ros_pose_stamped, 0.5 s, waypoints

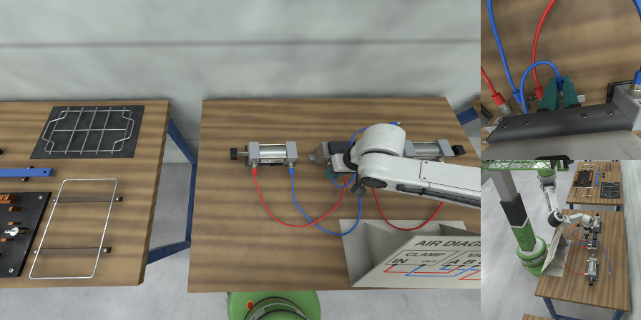R 671 -124 911, -1 0 -100, -2 100 0, 14. Base. Head 0 69. Camera 498 195 1487, 36 0 -93, 0 -100 0
pose: {position: {x: 0.6711, y: -0.1238, z: 0.9108}, orientation: {x: 0.008, y: -1.000, z: 0.000, w: 0.003}}
gripper: {position: 0.0136}
base: {forward: 0.0000, left: 0.0000, turn_left: 0.000}
head: {pan: 0.000, tilt: 1.201}

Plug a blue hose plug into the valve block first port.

pose: {position: {x: 0.6757, y: -0.1237, z: 0.9115}, orientation: {x: 0.008, y: -1.000, z: 0.000, w: 0.000}}
gripper: {position: 0.0000}
base: {forward: -0.0001, left: 0.0000, turn_left: 0.000}
